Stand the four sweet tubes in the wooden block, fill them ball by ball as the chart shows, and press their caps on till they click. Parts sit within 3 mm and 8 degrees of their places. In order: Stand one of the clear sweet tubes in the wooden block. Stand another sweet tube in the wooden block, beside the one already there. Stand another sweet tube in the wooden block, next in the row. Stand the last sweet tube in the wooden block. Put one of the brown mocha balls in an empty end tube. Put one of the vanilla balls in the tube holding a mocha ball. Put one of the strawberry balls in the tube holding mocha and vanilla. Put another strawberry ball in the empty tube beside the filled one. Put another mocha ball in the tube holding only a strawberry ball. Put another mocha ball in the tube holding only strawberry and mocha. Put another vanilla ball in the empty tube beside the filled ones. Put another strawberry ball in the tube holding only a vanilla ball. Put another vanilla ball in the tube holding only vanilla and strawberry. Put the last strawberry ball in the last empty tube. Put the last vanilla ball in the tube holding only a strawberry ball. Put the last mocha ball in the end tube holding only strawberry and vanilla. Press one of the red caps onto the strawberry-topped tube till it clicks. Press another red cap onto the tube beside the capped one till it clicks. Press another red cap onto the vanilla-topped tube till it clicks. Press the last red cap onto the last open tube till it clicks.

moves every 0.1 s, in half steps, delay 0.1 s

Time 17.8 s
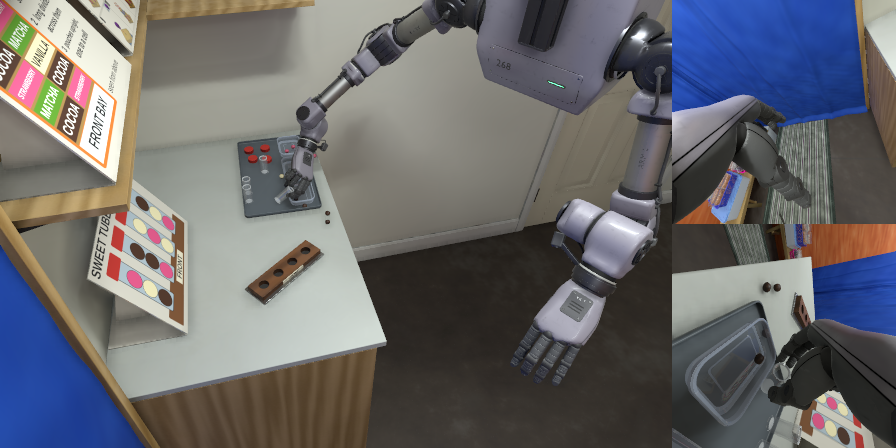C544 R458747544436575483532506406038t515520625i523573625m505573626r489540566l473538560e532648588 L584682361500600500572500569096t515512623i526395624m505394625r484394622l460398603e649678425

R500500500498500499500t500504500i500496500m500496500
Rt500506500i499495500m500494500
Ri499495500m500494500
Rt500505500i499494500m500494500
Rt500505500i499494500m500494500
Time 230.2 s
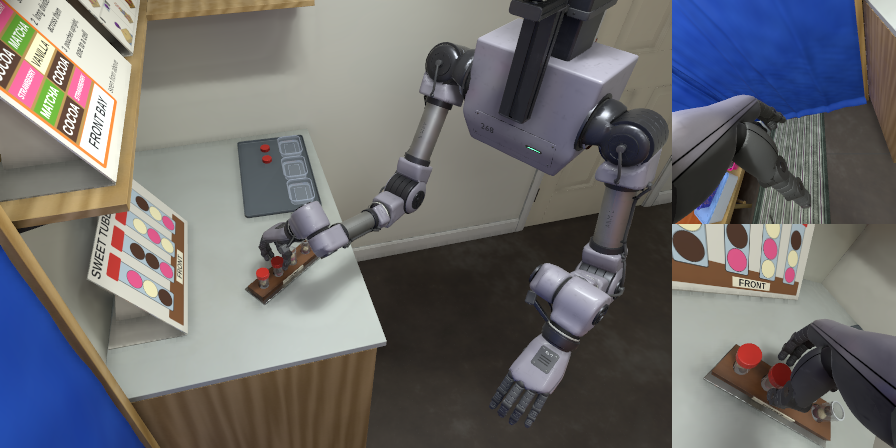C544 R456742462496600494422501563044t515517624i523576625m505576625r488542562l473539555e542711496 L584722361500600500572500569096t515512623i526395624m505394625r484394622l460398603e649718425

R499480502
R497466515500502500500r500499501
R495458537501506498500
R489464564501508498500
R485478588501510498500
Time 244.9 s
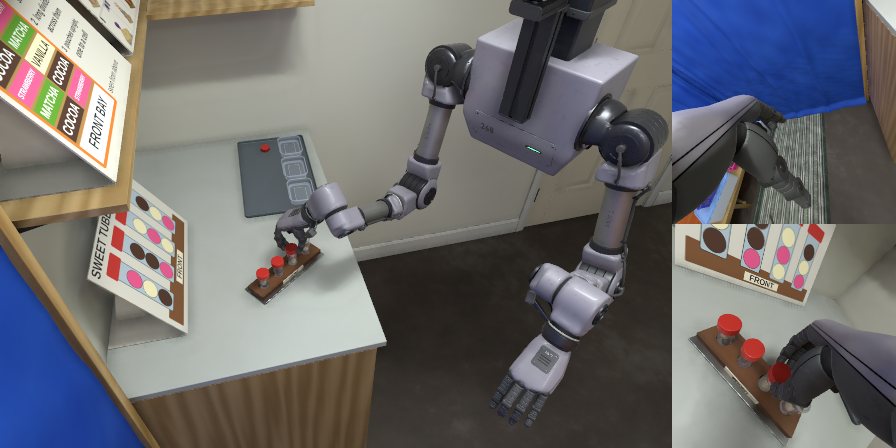C544 R465740473498600497409499541026t515526624i522568625m505567625r488543556l472540551e553717508 L584722361500600500572500569096t515512623i526395624m505394625r484394622l460398603e649718425

R500508500
hold
hold
Rt503518495i499490497m500492497
Rt501506499i500496499m500497499
Rt500499500i500501500m500501500
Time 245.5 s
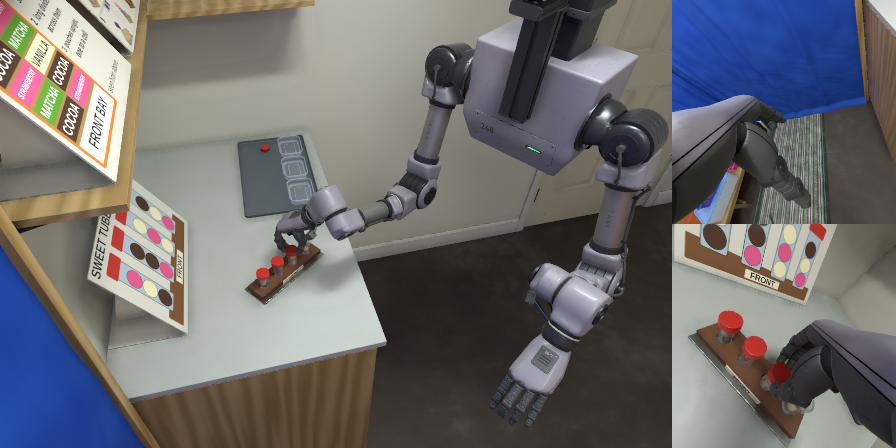C544 R465742473498600497409499541026t515526624i522568625m505567625r488543556l472540551e553717508 L584722361500600500572500569096t515512623i526395624m505394625r484394622l460398603e649718425

hold
Ri500501500m500501500
Rt500500499i500501500m500501500
Rt500498500i500503500m500503500
Rt500493500i501507500m500507500r500499503l500499502
Rt500493500m500508500r500499505l501498505
Rt500495500i500503500m500504500r500499505l501498506
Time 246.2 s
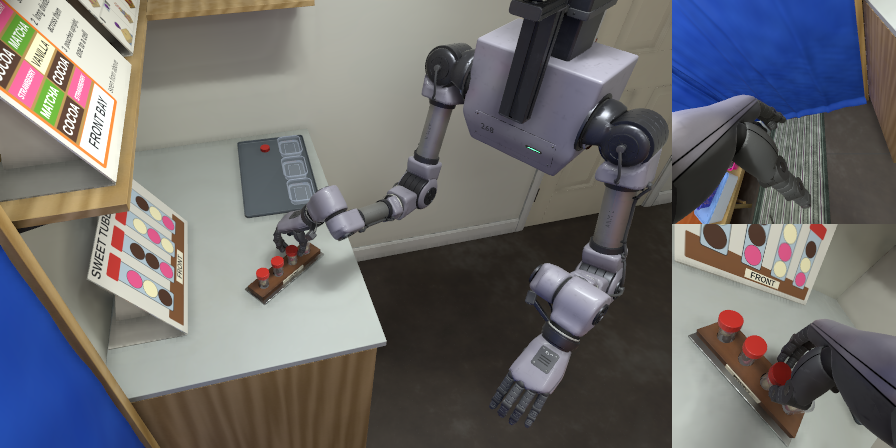C544 R465742473498600497409500541038t515520624i523574625m505573625r488542557l472539552e553717508 L584722361500600500572500569096t515512623i526395624m505394625r484394622l460398603e649718425

Rt500499500r500499505l500499505
Rr500499505l500500504
R500498500r500499504
R499486502r500499503
R498472506500502500500
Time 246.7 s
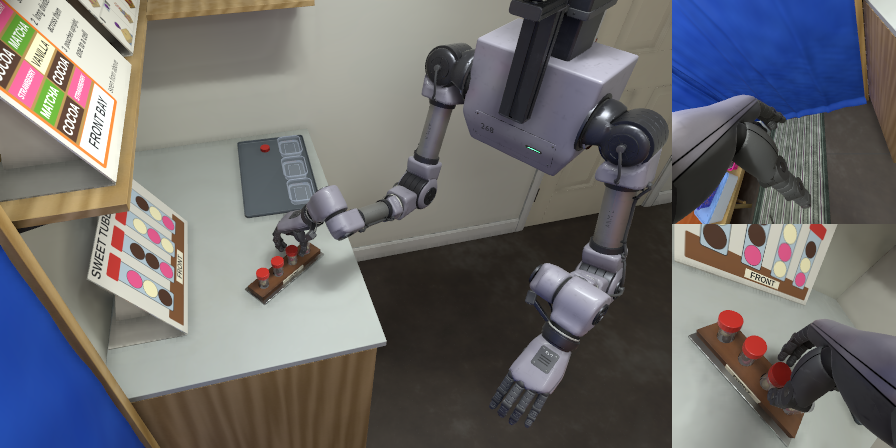C544 R465742473498600497409500541043t515518624i523576625m505576625r489541565l473538559e553717508 L584722361500600500572500569096t515512623i526395624m505394625r484394622l460398603e649718425

R491460528500508500500
R485456555500516500500
R478468584500522500500
R474486601501528498500
R472500611503530499500
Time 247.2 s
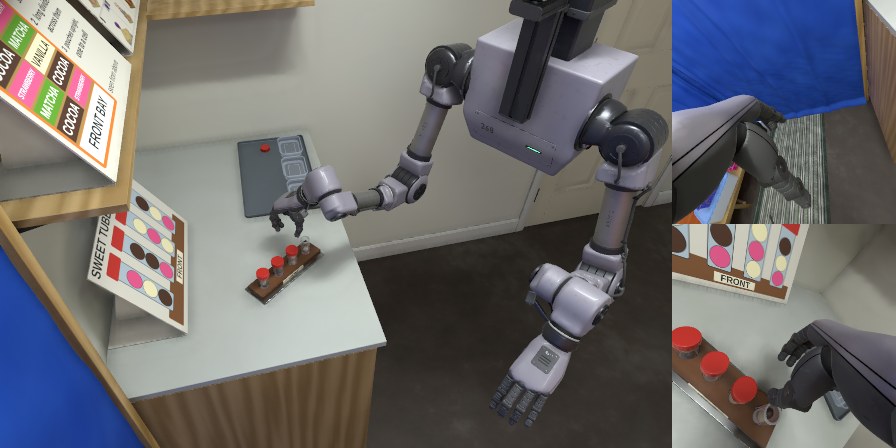C544 R462733486498600497415500552043t515518624i523576625m505576625r489540566l473538559e547718515 L584722360500600500572500569096t515512623i526395624m505394625r484394622l460398603e649718425

R471508613503532499500
R472512611501534498500
R471510610501536498500
R472508608501534498500
R471510610501534498500
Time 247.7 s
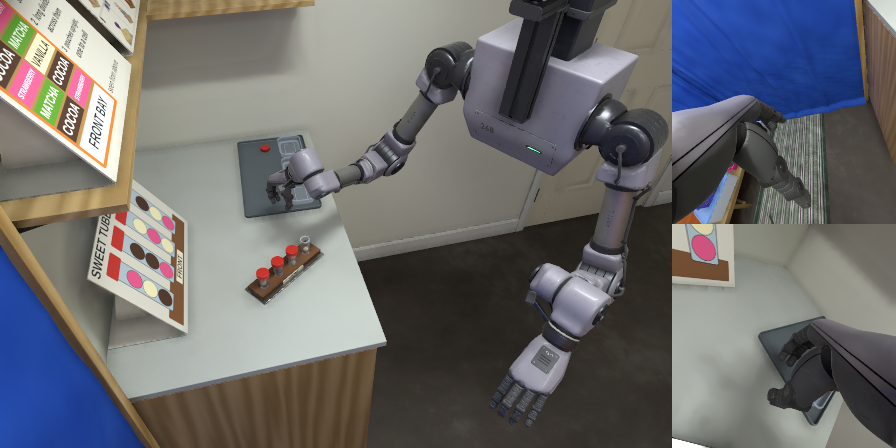C544 R454735516498600499434500575043t515518624i523576625m505576625r489540566l473538559e535714542 L584722361500600500572500569096t515512623i526395624m505394625r484394622l460398603e649718425

R471510613501536498500
R471510610501536498500
R472510608501532498500
R471510610501530498500
R472508611501528498500
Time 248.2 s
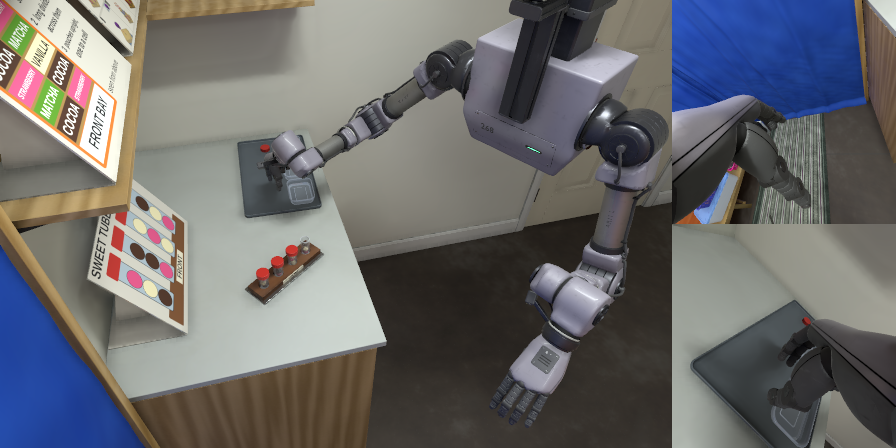C544 R447738545500600500460500592043t515518624i523576625m505576625r489540566l473538559e525699568 L584722361500600500572500569096t515512623i526395624m505394625r484394622l460398603e649718425

R472508611500526500500
R472510611500518500500
R472510608500510500500
R472508608
R472508608
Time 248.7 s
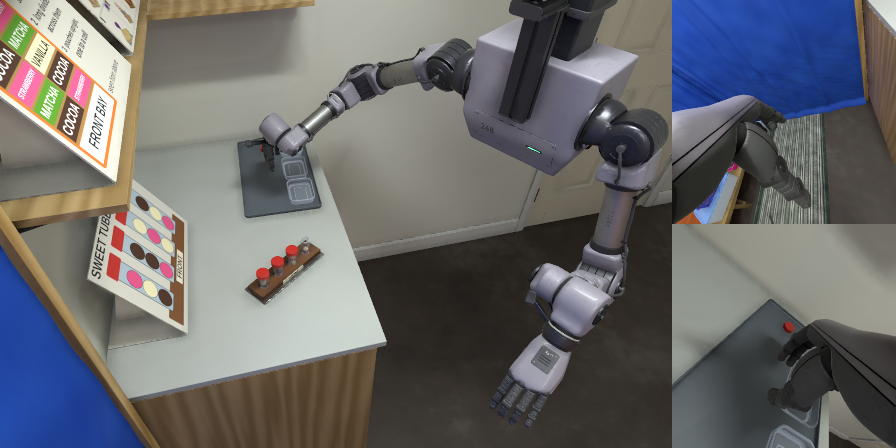C544 R440741574500600499476501597043t515518624i523576625m505576625r489540566l473538559e518676587 L584722361500600500572500569096t515512623i526395624m505394625r484394622l460398603e649718425

R471510610
R471512610
R473512607
R474514601
R480518585
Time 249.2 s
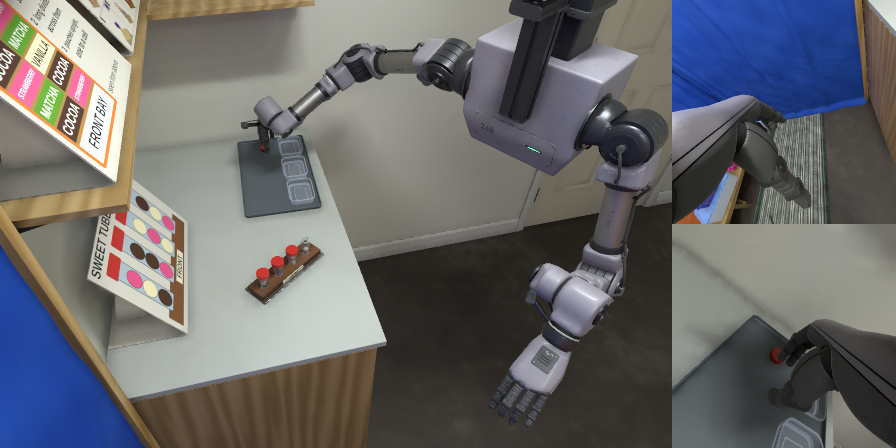C544 R433744603500600499476501597043t515518624i523576625m505576625r489540566l473538559e515663592 L584722361500600500572500569096t515512623i526395624m505394625r484394622l460398603e649718425

R485520567
R491518539
R495518518
R498514506
R499510502
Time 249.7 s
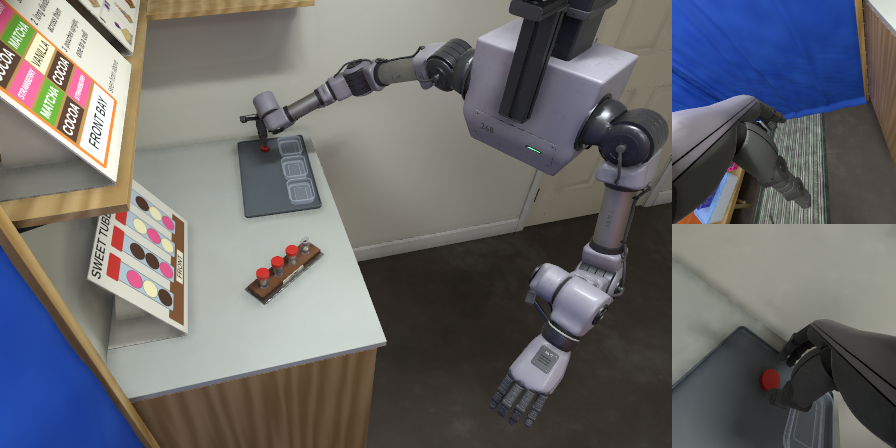C544 R430748616500600499476501597043t515518624i523576625m505576625r489540566l473538559e515672587 L584722361500600500572500569096t515512623i526395624m505394625r484394622l460398603e649718425

hold
hold
hold
hold
R501508498
R501516498
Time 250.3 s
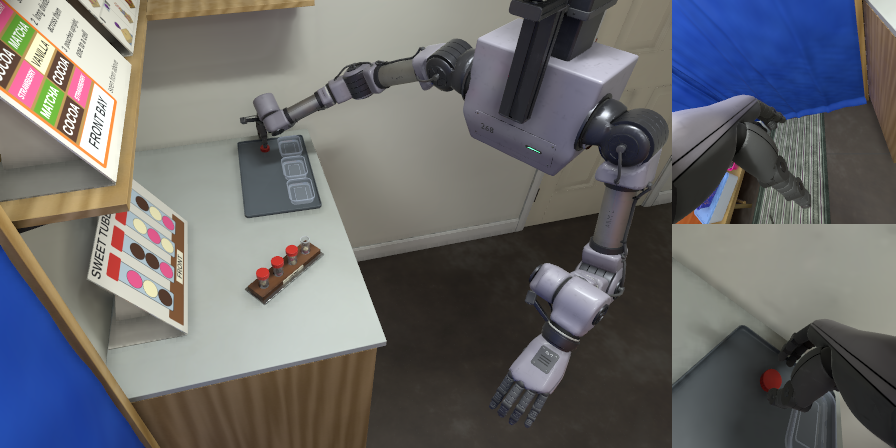C544 R429749616500600500476500597043t515518624i523576625m505576625r489540566l473538559e515674586 L584722361500600500572500569096t515512623i526395624m505394625r484394622l460398603e649718425

R501526498
R500528500
R500526500
R500518500
R500510500
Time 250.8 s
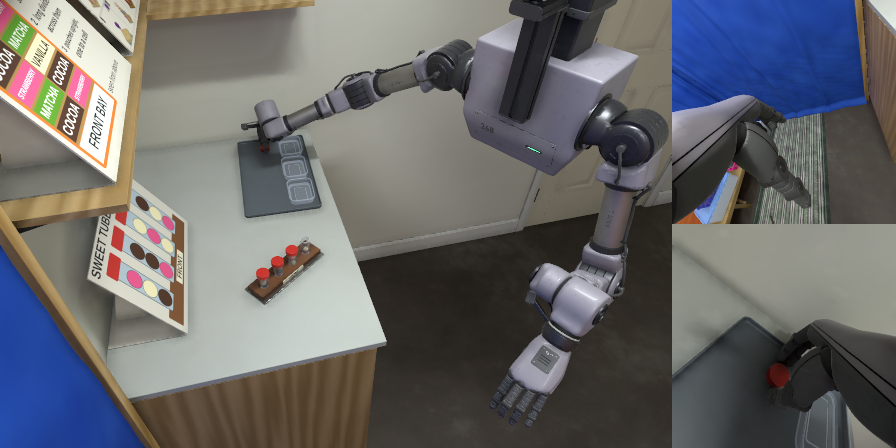C544 R430755616500600499476501597043t515518624i523576625m505576625r489540566l473538559e514680580 L584722361500600500572500569096t515512623i526395624m505394625r484394622l460398603e649718425

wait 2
Rt500502500i500498500m500499500
Rt500505500i500495500m500496500
Rm500496500
R500500500501500498500t500504500i499495500m500496500
Rt500504500i499494500m500496500
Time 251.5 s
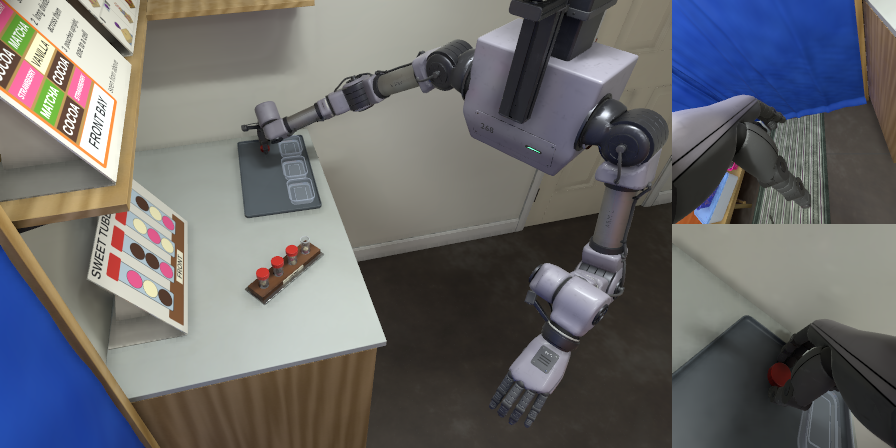C544 R430755616500600500476500597036t515521624i523572626m505573625r489540566l473538559e514681579 L584722361500600500572500569096t515512623i526395624m505394625r484394622l460398603e649718425

Rt500504500i499494500m500496500
Rt500504500i499494500m500496500
Rt500499500i500499499m500496500
R501502498t501505499i500495499m500499500
Rt501515496i499491497m500495498r500500498l500500498
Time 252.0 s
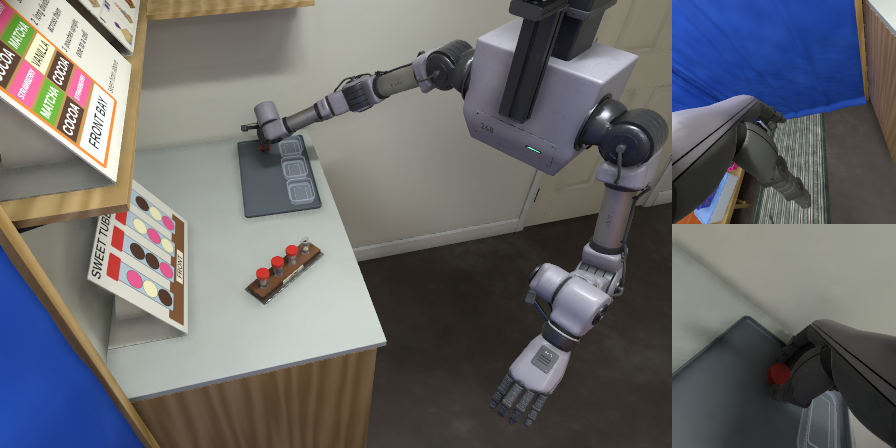C544 R429755616500600500476500597030t515523625i522568626m505568625r489540566l473538559e514682579 L584722361500600500572500569096t515512623i526395624m505394625r484394622l460398603e649718425

Rt502525493i499487497m500492497r500500497
R500494500t503527492i499485496m500490496l500500497
R500484500m500489496r500500497
R499474502r500500497l500500498
R499468502t503524492l500500498
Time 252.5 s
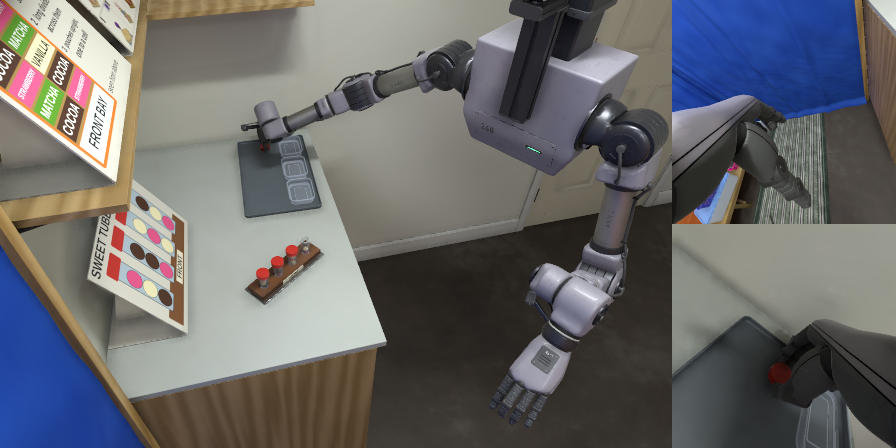C544 R430754616500600500476500597026t514526624i522567626m505567625r489540563l473538556e514681580 L584722361500600500572500569096t515512623i526395624m505394625r484394622l460398603e649718425

R500474500r500500497l500500498
R501482498
R501492498r500501497l500501498
hold
hold
